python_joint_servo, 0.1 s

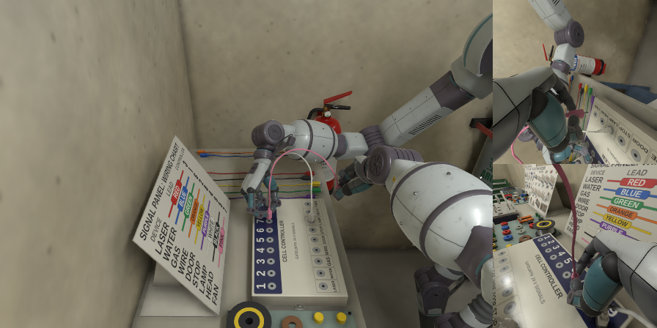R joints 45 18 -22 91 66 -79 -3, 686 -6 64, -34 44 -83, 76 65 4, 0, tips 24 43 133, 27 72 135, 9 56 79. L joints 94 55 -98 135 60 -31 -37, 502 3 167, 59 -25 -77, 39 92 0, 1, tips 24 -42 133, 27 -72 136, 9 -56 79. Torso joints 530. Base. Camera 703 747 761, 5 -83 -56, -100 -4 -3
right.servo_j([0.785, 0.309, -0.392, 1.585, 1.158, -1.374, -0.048])
right.gripper.move(0.000)
right.move_thumb(0.024, 0.043, 0.133)
right.move_index(0.027, 0.072, 0.135)
right.move_middle(0.009, 0.056, 0.079)
left.servo_j([1.648, 0.963, -1.716, 2.354, 1.043, -0.543, -0.653])
left.gripper.move(0.001)
left.move_thumb(0.024, -0.042, 0.133)
left.move_index(0.027, -0.072, 0.136)
left.move_middle(0.009, -0.056, 0.079)
torso.move(0.530)
base.move(0.000, 0.000, 0.000)

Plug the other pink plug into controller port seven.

right.servo_j([0.781, 0.308, -0.393, 1.580, 1.156, -1.368, -0.054])
right.move_thumb(0.025, 0.051, 0.130)
right.move_index(0.028, 0.064, 0.131)
right.move_middle(0.009, 0.056, 0.078)
left.gripper.move(0.000)
left.move_thumb(0.025, -0.047, 0.131)
left.move_index(0.028, -0.067, 0.133)
